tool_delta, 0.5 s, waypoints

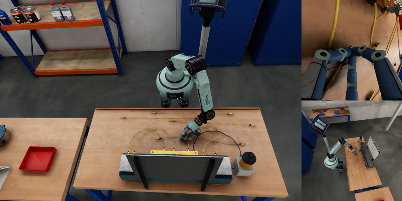R 95 1287 682, -73 54 -42, -67 -42 61, 0, tips 0 -7 144, 6 3 143, -6 4 143. Base. Camera 1310, -8 78 62, 100 10 0

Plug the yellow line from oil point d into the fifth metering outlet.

R519495526500500500501t500495502i503503501m496502502
